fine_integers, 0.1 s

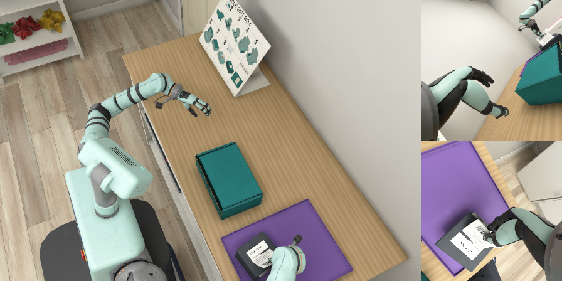R 480 -297 966, -13 65 -75, 15 -73 -67, 0, tips 13 33 104, 18 43 104, 4 42 105. L 496 315 1012, 40 -50 -77, -48 60 -64, 60, tips 13 -3 105, 18 -76 106, 3 -76 105. Base. Camera 161 -500 2202, 23 49 -84, 91 -41 1
47956,-29728,96647,-24020,-2385,892,0,1303,3294,10402,1774,4279,10449,361,4189,10531,49636,31457,101249,-9107,26025,-9479,6003,1265,-302,10479,1754,-7551,10569,347,-7581,10535,0,0,0

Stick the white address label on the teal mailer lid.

47593,-28002,99517,-23985,-2380,919,0,1370,3997,10110,1752,4057,10368,403,3758,10337,49612,31494,101240,-9108,26029,-9472,5996,1280,-302,10495,1757,-7529,10571,352,-7602,10537,-6,-5,-2
